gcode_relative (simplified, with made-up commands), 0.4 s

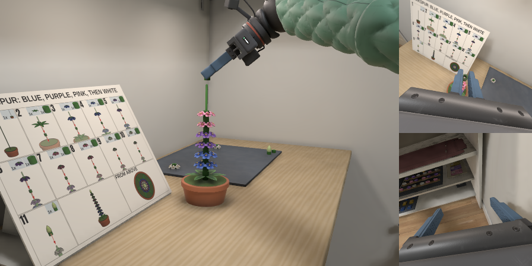R 454 -242 565, 84 0 -54, 0 -100 0, 110. L 887 397 1060, 71 30 -64, 39 -92 0, 13. Base. Camera 492 1173 1082, 46 -87 -18, -88 -47 1

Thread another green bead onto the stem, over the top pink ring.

T2 G91 G1 X0.2 Y0.8 Z-18.9 A0.0 B0.0 C0.0 S9.5
